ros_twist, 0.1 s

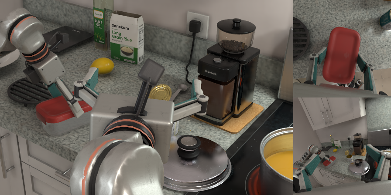R 432 80 389, 27 96 -7, 96 -27 -6, 144. L 305 580 68, 35 18 -92, 50 -87 1, 97. Camera 323 -549 720, 15 86 -49, 99 -17 2

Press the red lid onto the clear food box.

right_twist: {linear: {x: 0.000, y: 0.000, z: 0.000}, angular: {x: 0.00, y: 0.00, z: 0.00}}
right_gripper: {position: 0.144}
left_twist: {linear: {x: 0.000, y: 0.001, z: -0.031}, angular: {x: 0.00, y: 0.00, z: 0.00}}
left_gripper: {position: 0.087}
